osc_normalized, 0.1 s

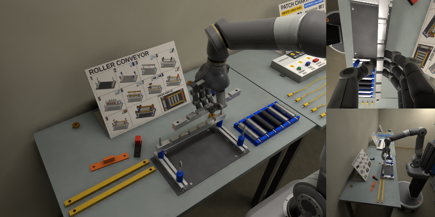R 511 17 996, 4 1 -100, 100 9 5, 11, tips 0 -21 175, 30 15 178, 0 14 178, -30 14 178. Base. Camera -20 523 1635, 64 -38 -67, -52 -85 -1

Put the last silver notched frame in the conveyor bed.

[-0.063, 0.042, -0.017, -0.004, 0.001, -0.015, 1.00, 0.000, 0.000, 0.000, 0.000, 0.000, 0.000, 0.000, 0.000, 0.000, 0.000, 0.000, 0.000, 0.000, 0.000, 0.000]
